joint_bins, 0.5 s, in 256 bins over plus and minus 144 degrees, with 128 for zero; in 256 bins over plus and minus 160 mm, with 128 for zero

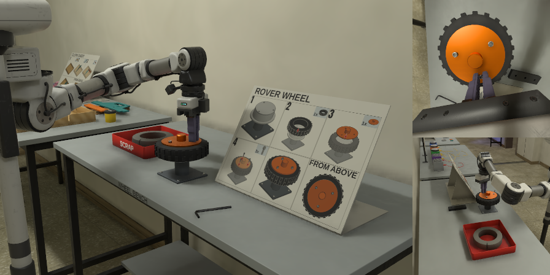R joints -20 97 74 112 78 101 154, 598 -264 122, 1 0 -100, 92 39 0, 9. Torso joints 550. Base. Camera -200 -1178 438, 66 71 -25, 73 -68 0

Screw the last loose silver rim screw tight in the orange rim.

128 128 128 128 128 128 125 55 128 128 128 128
